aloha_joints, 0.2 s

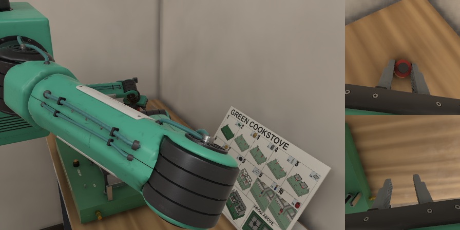R joints 80 71 -109 142 -116 75 -105, 331 -283 161, 0 0 -100, -1 -100 0, 40. L joints 17 36 -18 81 5 -67 61, 651 528 20, 46 45 -77, 70 -71 0, 29. Torso joints 765. Base. Camera 32 -901 717, 45 79 -42, 87 -48 3
[0.305, 0.626, -0.312, 1.419, 0.079, -1.176, 1.058, 0.27, 1.388, 1.234, -1.899, 2.471, -2.017, 1.316, -1.830, 0.36, 0.765, 0.000, 0.000, 0.000]

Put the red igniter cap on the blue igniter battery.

[0.305, 0.626, -0.312, 1.417, 0.079, -1.175, 1.058, 0.40, 1.388, 1.234, -1.899, 2.471, -2.016, 1.316, -1.830, 0.36, 0.765, 0.000, 0.000, 0.000]
